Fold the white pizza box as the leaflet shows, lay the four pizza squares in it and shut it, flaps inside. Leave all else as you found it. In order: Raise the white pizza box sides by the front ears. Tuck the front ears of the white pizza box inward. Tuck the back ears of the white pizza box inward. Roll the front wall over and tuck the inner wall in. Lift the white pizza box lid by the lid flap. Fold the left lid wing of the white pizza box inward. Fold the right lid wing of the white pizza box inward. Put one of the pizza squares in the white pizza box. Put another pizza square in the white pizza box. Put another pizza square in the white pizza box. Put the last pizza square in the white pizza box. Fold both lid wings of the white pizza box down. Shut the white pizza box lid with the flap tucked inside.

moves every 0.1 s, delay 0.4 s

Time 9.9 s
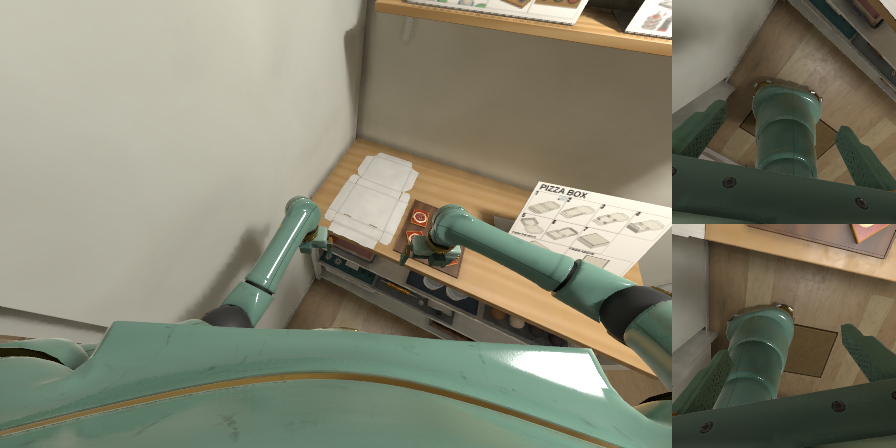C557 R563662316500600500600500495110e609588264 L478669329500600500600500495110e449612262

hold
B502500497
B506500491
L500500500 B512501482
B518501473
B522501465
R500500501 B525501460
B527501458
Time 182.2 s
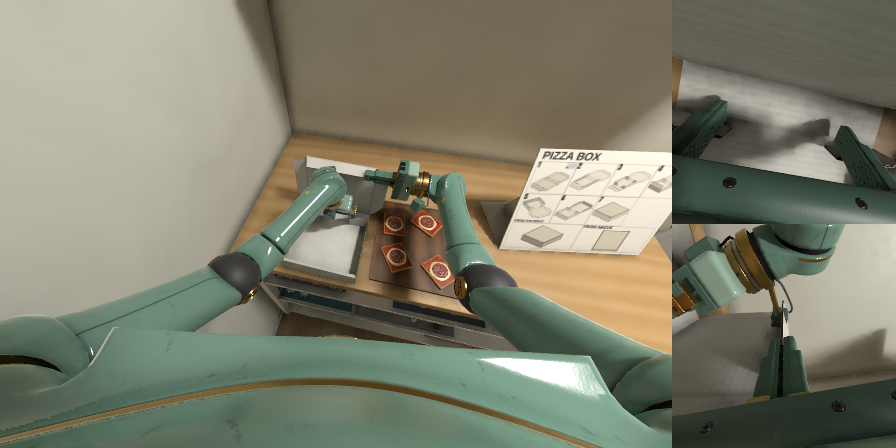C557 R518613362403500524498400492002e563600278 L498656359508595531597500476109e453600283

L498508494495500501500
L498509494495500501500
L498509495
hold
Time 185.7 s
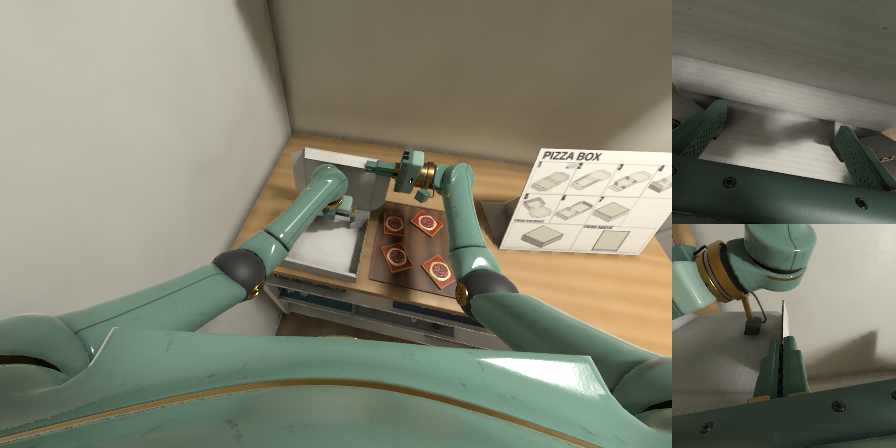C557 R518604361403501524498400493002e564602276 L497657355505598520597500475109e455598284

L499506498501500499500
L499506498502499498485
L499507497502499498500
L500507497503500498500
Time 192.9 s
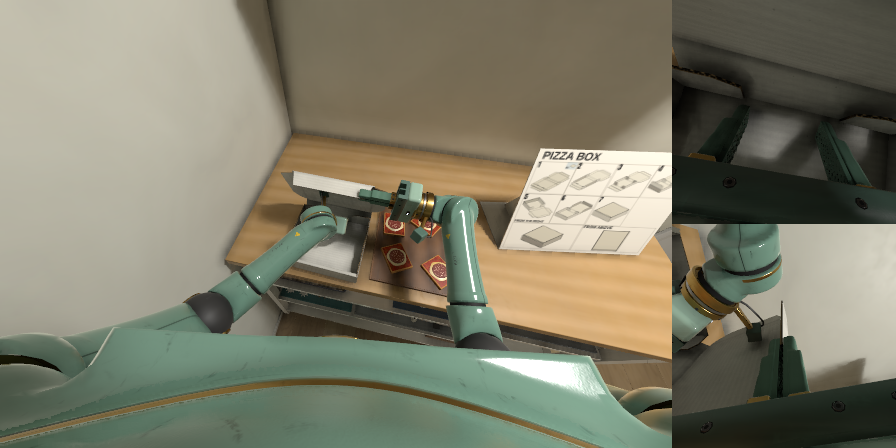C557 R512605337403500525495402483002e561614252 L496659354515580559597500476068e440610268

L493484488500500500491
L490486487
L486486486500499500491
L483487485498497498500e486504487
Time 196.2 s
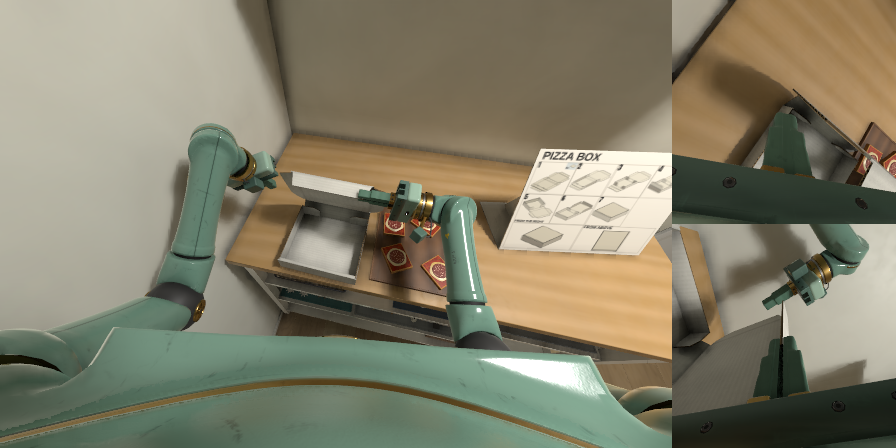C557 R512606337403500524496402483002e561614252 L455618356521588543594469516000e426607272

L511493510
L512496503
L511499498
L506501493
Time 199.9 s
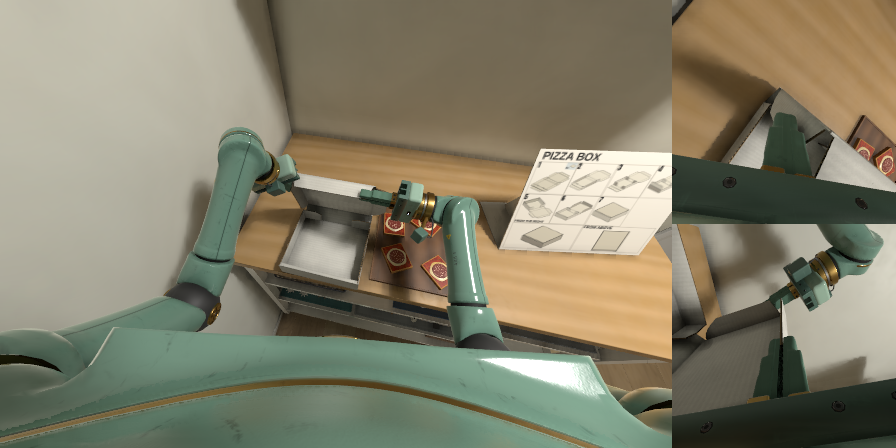C557 R513606338404501526494402483002e561614251 L467619354520588543594470516000e433608273

hold
L505499499
L507499499
L508499499
L508499499
L508498499
L508498499
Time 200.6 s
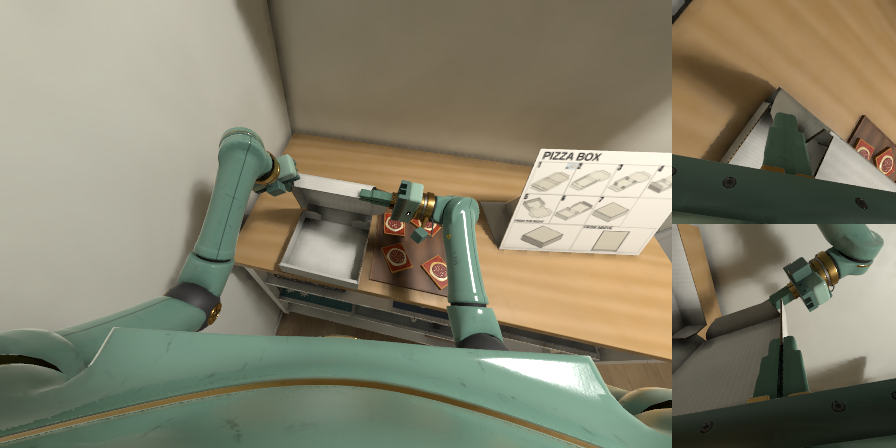C557 R513606337404501526494402483002e561614251 L468619354520588544594470517000e434608273

L508498499
L508498499
hold
hold
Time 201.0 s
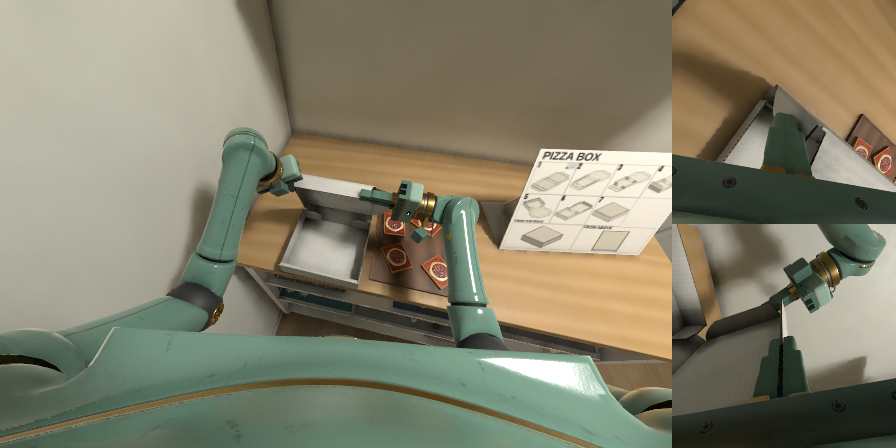C557 R513606337403501526495402483002e561614251 L469619354520588544594470517000e435608273

hold
hold
hold
hold
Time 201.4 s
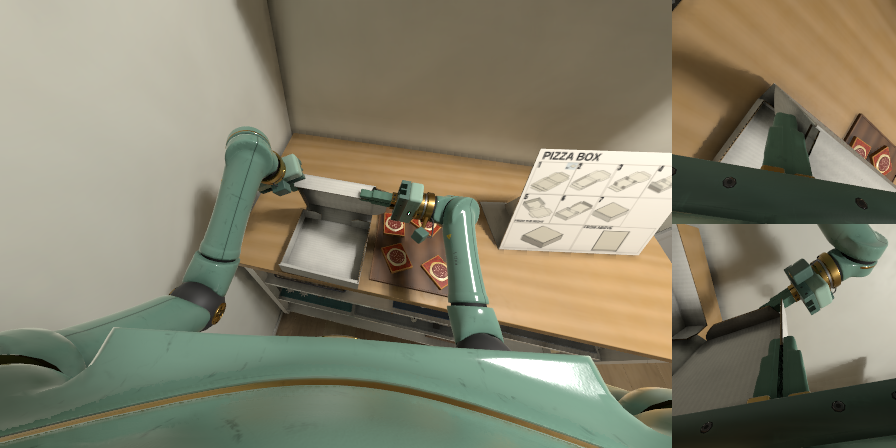C557 R513606337403501526495402483002e561614251 L470618354520588544594470517000e436608273

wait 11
L501500500
L497500500
L492500502
L490500503
L490500504
L490500505
L489500505
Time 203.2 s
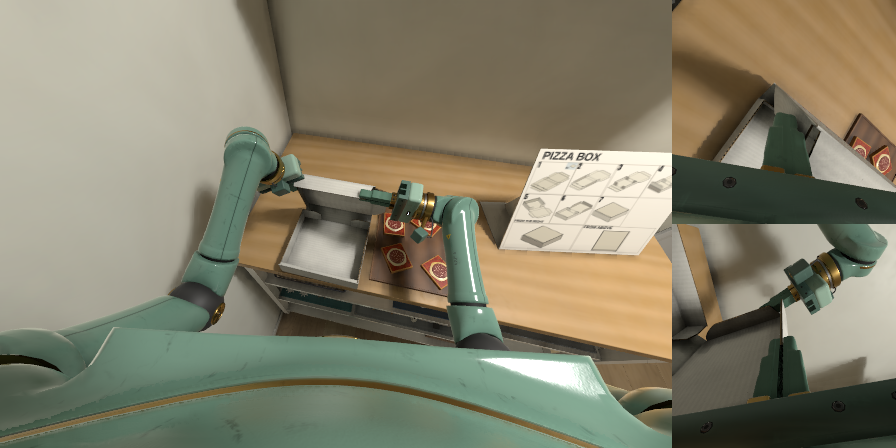C557 R512606337403501526495402483002e561614251 L470618354520588544594470517000e435608273

L488500504
L488501500
L489502495
L490504487
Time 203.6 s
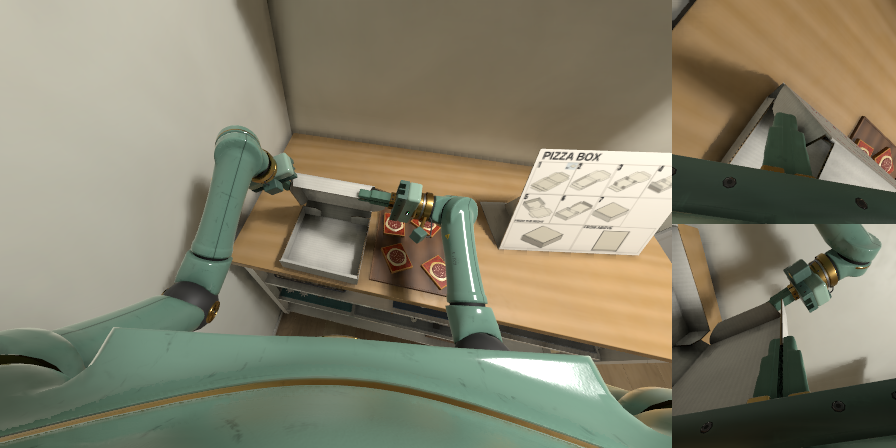C557 R512606337403501526495402483002e561614251 L465618355521588543594469516000e432607273

L490506480
L492511475501502502500
L494515474501504503500
L499517474501504504500
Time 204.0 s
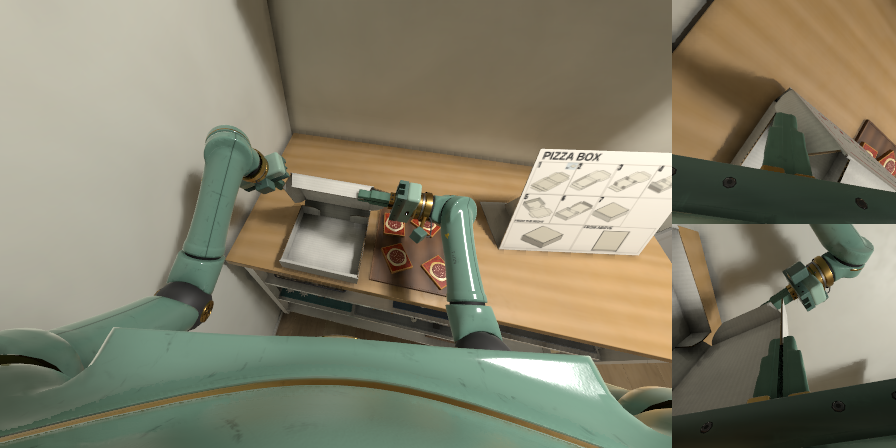C557 R512606337403500524496402483002e561614252 L461619355521588543594469516000e429608272

L503517475502504504500
L510517476502504504500
L516517477502505504500
L521518478501505504500
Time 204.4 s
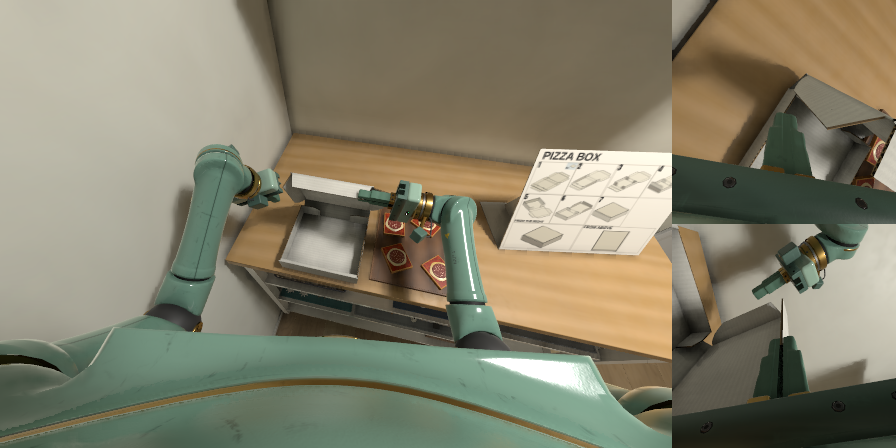C557 R512606337403500524496402483002e561614252 L457623346521587544595471513000e425611263

L524519479501505504500
L524520481502504504500
L522521484502504504500
L519523487502505503500
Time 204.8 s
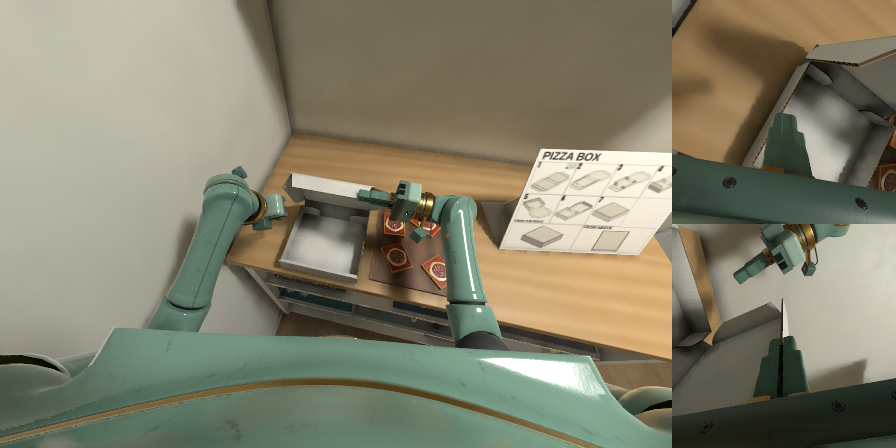C557 R512606337403500524496402483002e561614252 L461630336518587545597477507000e423614253

L517524492502505503500
L516526495502505504500
L515526497502505504500
L514526498502504504500
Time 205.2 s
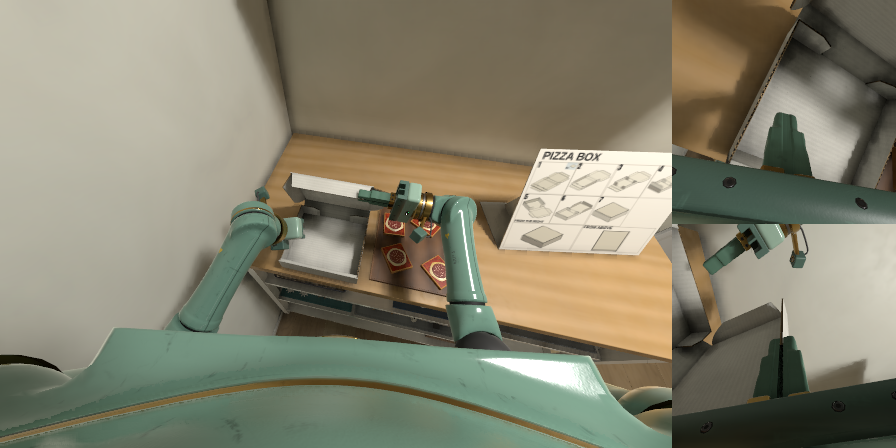C557 R512606337403500524496402483002e561614252 L470639328516587546598483500000e425616246

L513525498502504503500
L508516499501503502500
hold
hold
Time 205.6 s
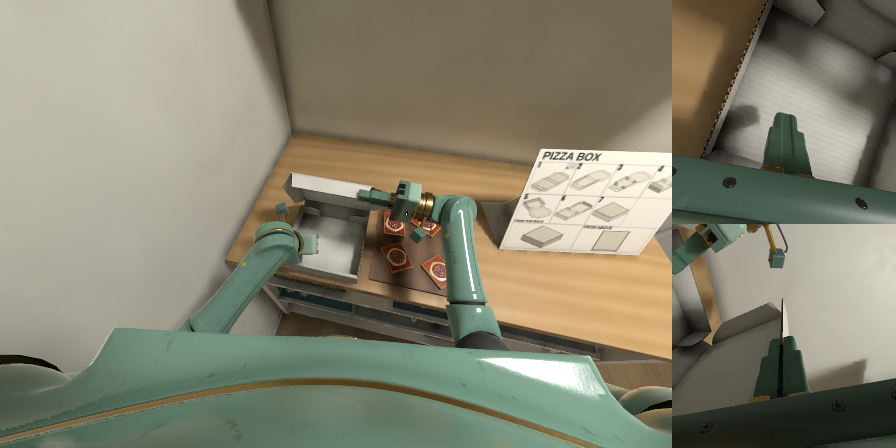C557 R512606337403500524496402483002e561614252 L477650326514587547599488493000e426616244

L500499499
hold
hold
L511499504502502501527
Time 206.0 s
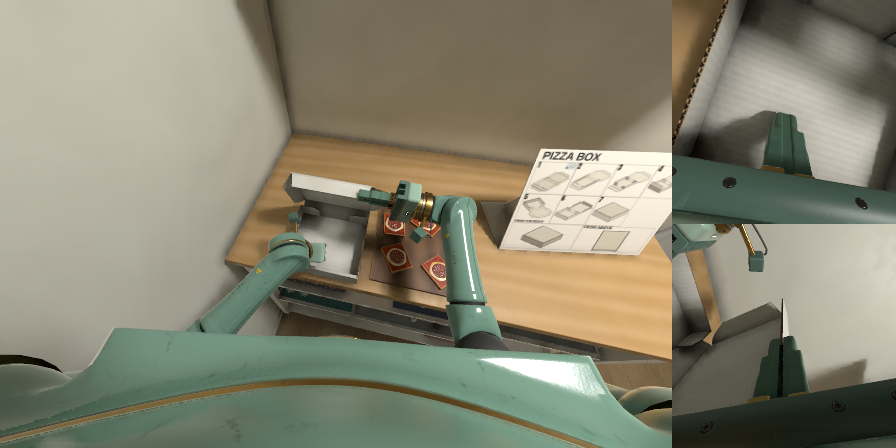C557 R512606337403500524496402483002e561614252 L481657326513587548599492488000e427616245

L521499508504505502540
L527499511505506503540
L527499511505506503540e513499516
L526499511505506503500
L524499510505505503516
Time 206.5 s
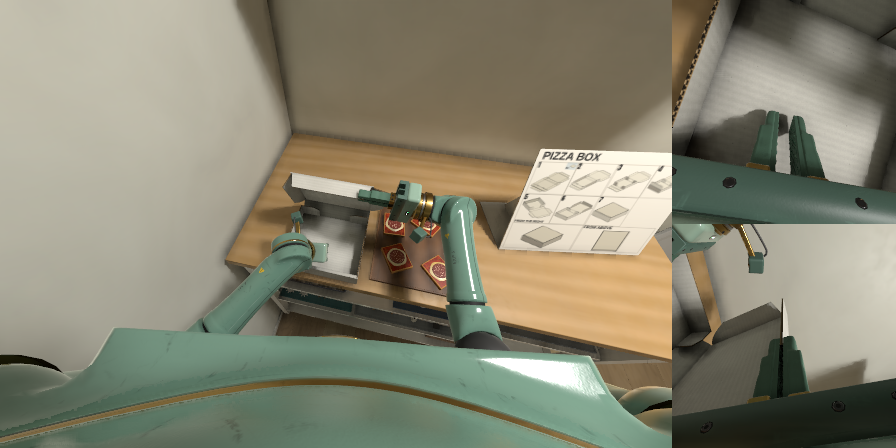C557 R512606337403500524496402483002e561614252 L484657327513586549599493486028e428616245

L516503508504503502500
L507507506503501500500
L500508504
L498505502
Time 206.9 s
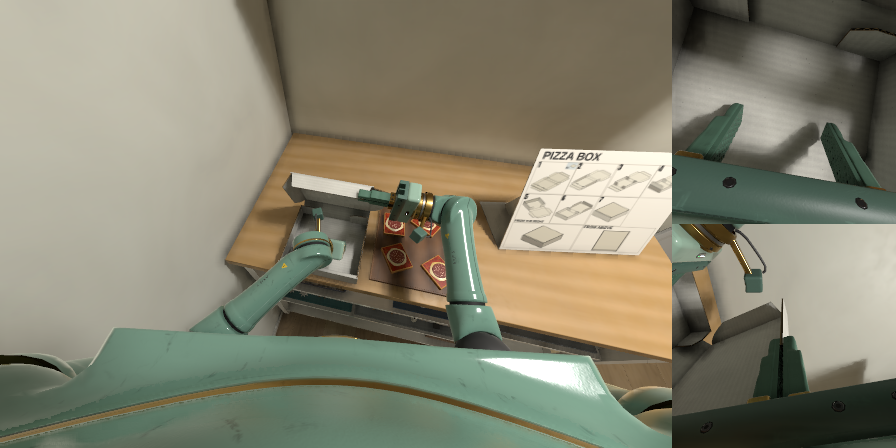C557 R512606337403500524496402483002e561614252 L494656331514583554597499478093e434616252

L499504500
L499505499
R500499498 L499506499500500500500
R499499495501500500500e496501496 L498506500
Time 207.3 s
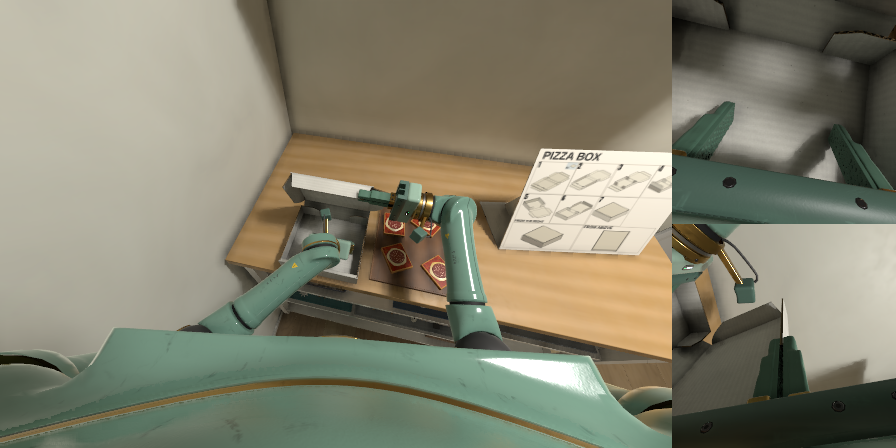C557 R512606337403500524496401483002e561614252 L498659334514581557597500476095e436615254

R498499492502500500500 L498507500
R498499490502500499500
R498500490502500499500
R498501490503500500500
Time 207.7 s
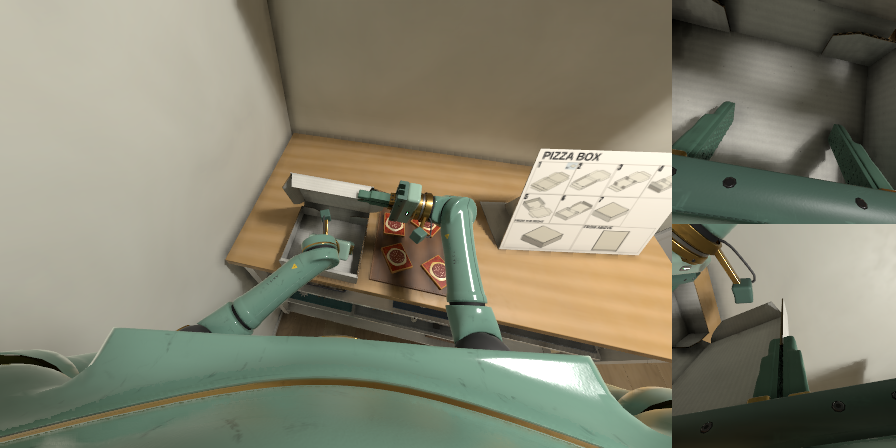C557 R512606337403500524496402483002e561614252 L498659334514580558597500476095e436615255

R497500490
R497500490502500500500
R497500490503500499500
R497500490
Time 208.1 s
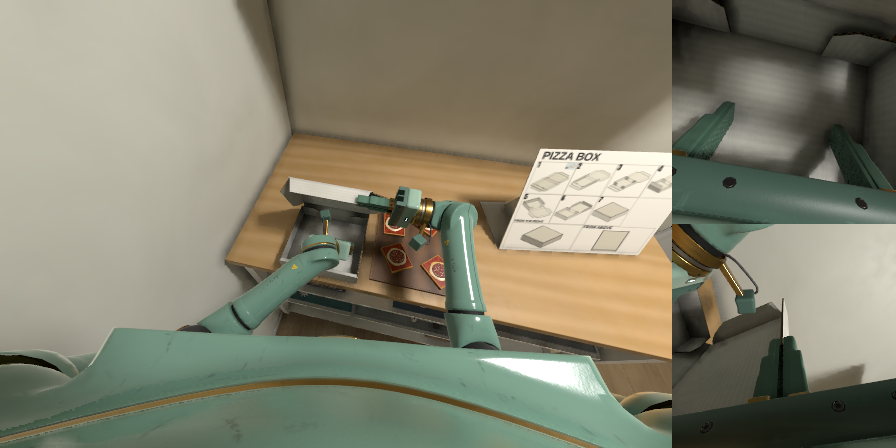C557 R511606333403500524495402481002e560615248 L498659334514580558597500476095e436615255

R497500490503500500500
R497500490503500500500
R497500489503500499500
R497501489
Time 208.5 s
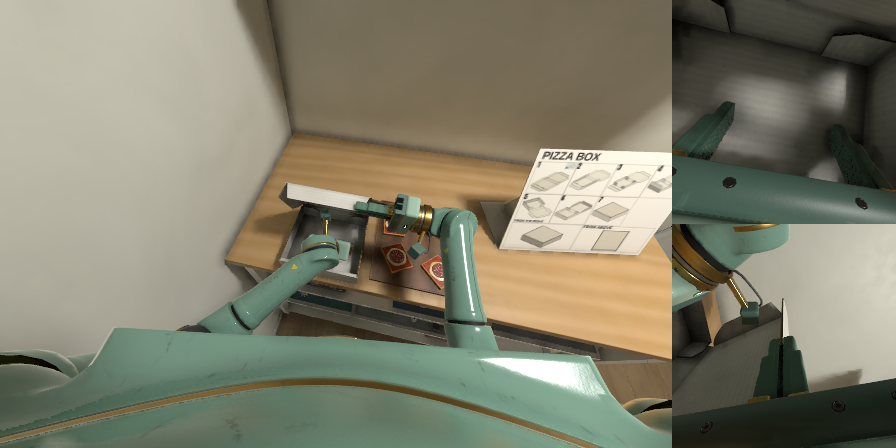C557 R510607328403500524494403478002e559616244 L497659334514580558597500476095e435615254

R497500492503499500500
R498499495
R498498497
hold
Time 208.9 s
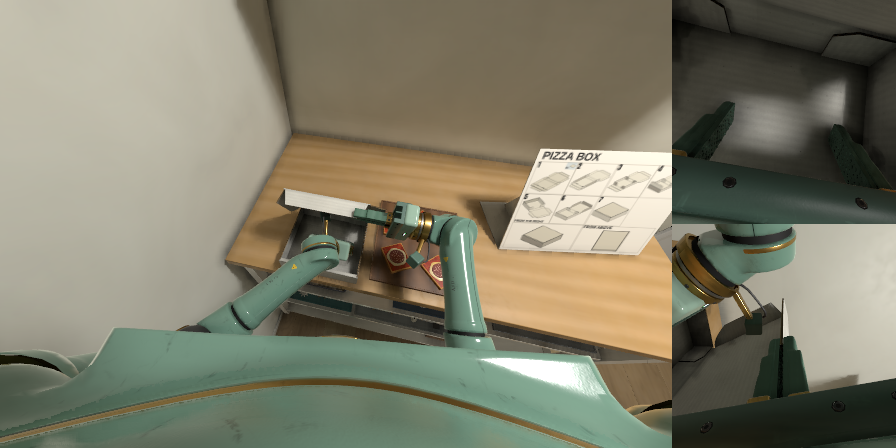C557 R509608324403500525493403476002e558617240 L498659334515580558597500476095e435615254

hold
hold
hold
hold
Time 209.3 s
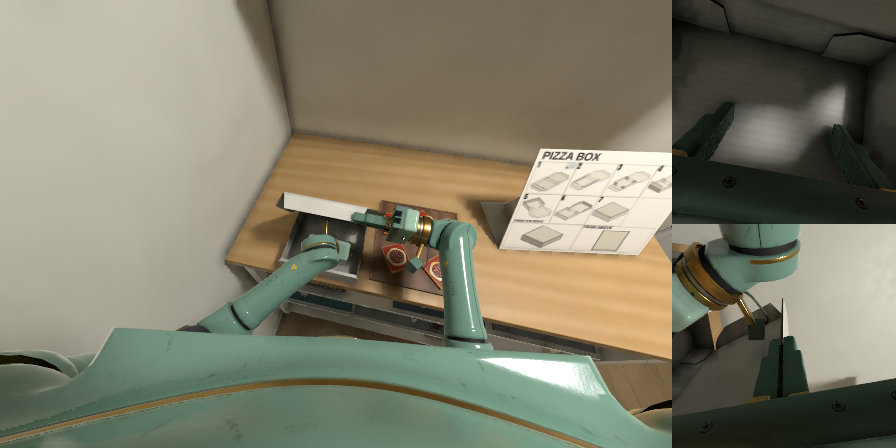C557 R508608322403500525493404474002e557617237 L497659334515580558597500476095e435615254

hold
hold
hold
hold
hold
hold
hold
hold
hold
hold
hold
hold
hold
hold
hold
hold
hold
hold
hold
hold
hold
hold
hold
hold
hold
hold
hold
hold
hold
hold
hold
R499498499
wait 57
R500496503499499500500
R501494507498499501500 L498507501
R502492512496499501500e502499513
R503492515495499501500 L498506501
R503492516494499501500 L498505501
R504492516494500502500
R504493516494500502500 L499504501
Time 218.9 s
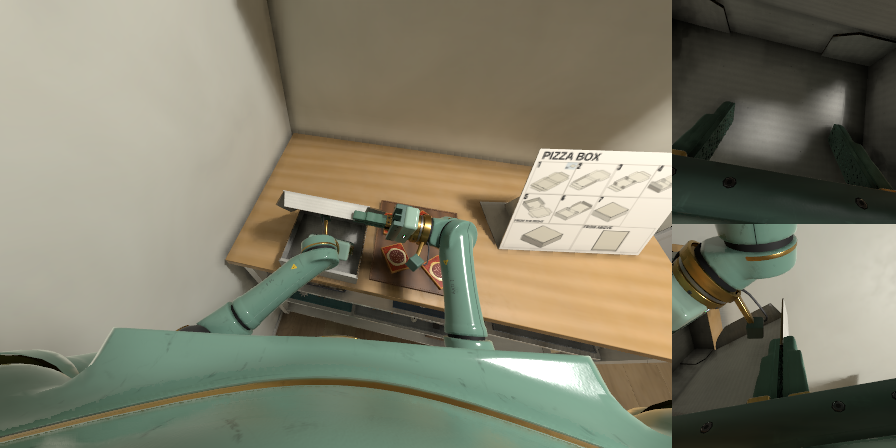C557 R509608324403500525494403476002e558617239 L497659334515580558597500475095e435615254

R504494517494500502500 L499504500
R504495518493500501500
R504496518493500501500
R504498517494500502500 L499503500
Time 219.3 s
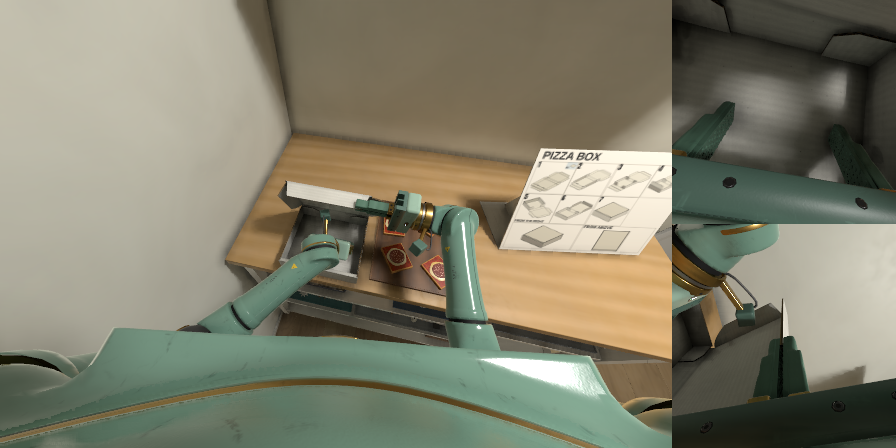C557 R510605330403500524496401485002e560616245 L497659334514581558597500476095e436615254

R505499517494500502500
R505499517493500502500
R505499517493500501500 L499502500
R504500514494500501500
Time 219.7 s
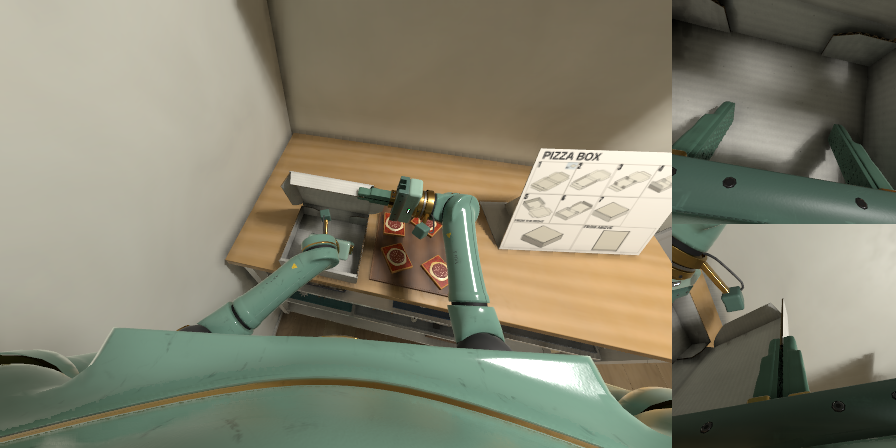C557 R512603337403500524499400495002e562614253 L497659334514581557597500476095e436615254

R503502509496500501514
R502502504
hold
hold
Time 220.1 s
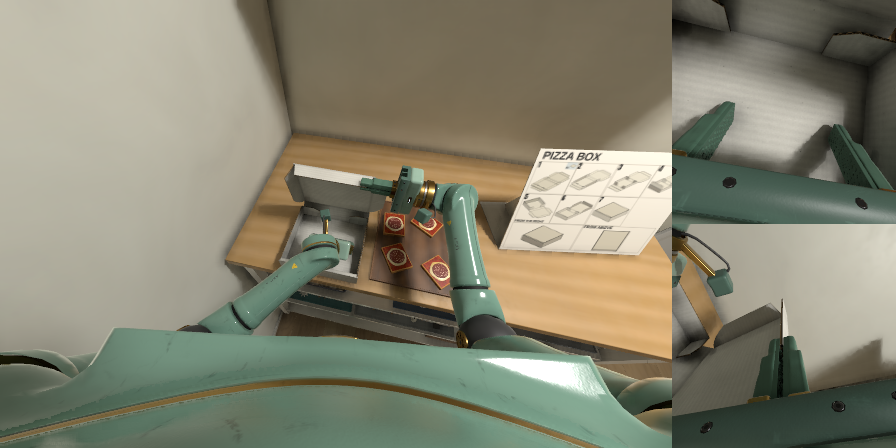C557 R513602344403500524501400505002e564611259 L497659334514581557597500476095e436615254

R501500500500500500514
R504500499
R508501497500500500505
R515501495
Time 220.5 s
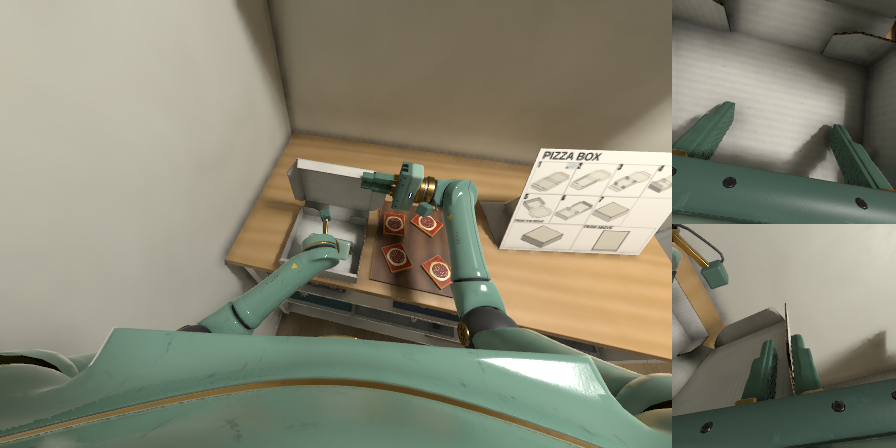C557 R514603347403500524502400508016e565610262 L497659334514581557597500476095e436615254

R522500495
R527500494
R526500494499501500500
R519500497495503498500e509501493
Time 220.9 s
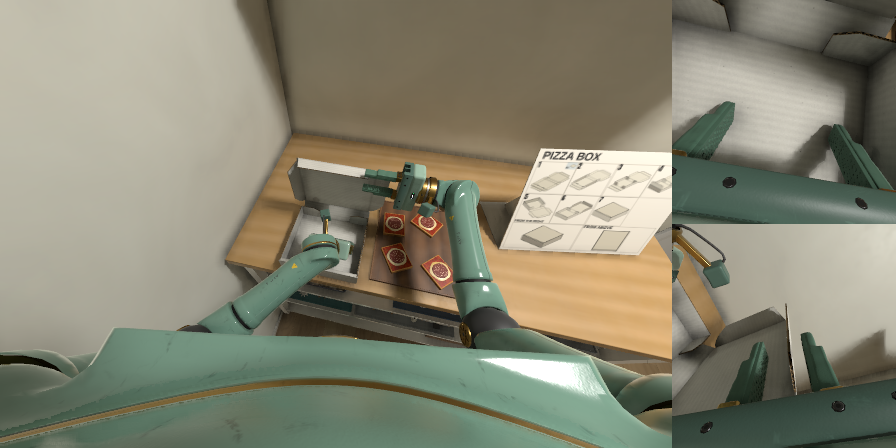C557 R516603346403500524502400508035e566610261 L497659334514581557597500476095e436615254

R510500501490506496500
R504500503488508495500
R504500503487508495500
R505500503487508495500
